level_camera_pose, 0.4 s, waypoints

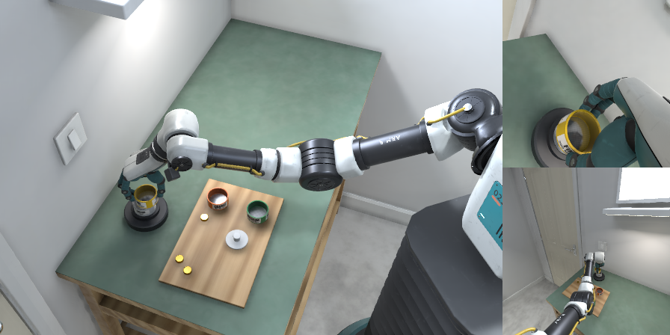R -246 1005 766, 1 100 0, -100 1 -7, 48, tips 15 13 124, 24 77 125, 6 76 125, -10 43 56, -22 42 51. Base. Camera 1103, 1 76 65, 100 -1 0
R439751441501600500400501493048t500500500i500500500m500500500r500500500l500500500 B500500500

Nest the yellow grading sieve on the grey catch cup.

R435755444500600500400500493034t500514498i499493499m500493498l501500500
